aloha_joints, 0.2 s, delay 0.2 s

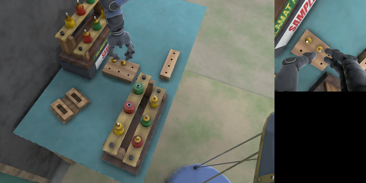R joints 93 39 -127 86 -61 5 -81, 791 -378 99, -7 -5 -100, -78 -62 9, 24, tips 0 -24 177, 15 23 178, -15 22 178. Torso joints 889. Base. Camera 425 231 944, 20 -46 -86, -90 -43 2
[1.628, 0.688, -2.210, 1.505, -1.057, 0.086, -1.421, 0.15, 0.000, -0.024, 0.177, 0.015, 0.023, 0.178, -0.015, 0.022, 0.178, 0.889, 0.000, 0.000, 0.000]

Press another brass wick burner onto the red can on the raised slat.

[1.584, 0.676, -2.208, 1.474, -1.027, 0.081, -1.432, 0.16, 0.000, -0.024, 0.177, 0.015, 0.023, 0.178, -0.015, 0.022, 0.178, 0.889, 0.000, 0.000, 0.000]
